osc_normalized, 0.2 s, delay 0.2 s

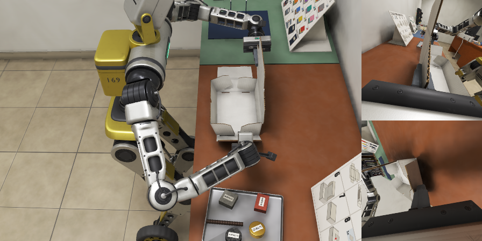R 369 -161 95, -2 74 -67, 1 -67 -74, 0. L 436 201 165, 3 -98 -21, -100 -2 -3, 3. Base. Camera 298 -1066 1221, -11 67 -74, 99 8 -7

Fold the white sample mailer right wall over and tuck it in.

[0.001, 0.039, 0.024, -0.021, -0.011, 0.000, 0.75, 0.000, 0.000, 0.000, 0.000, 0.000, 0.000, 1.00, 0.000, 0.000, 0.000]
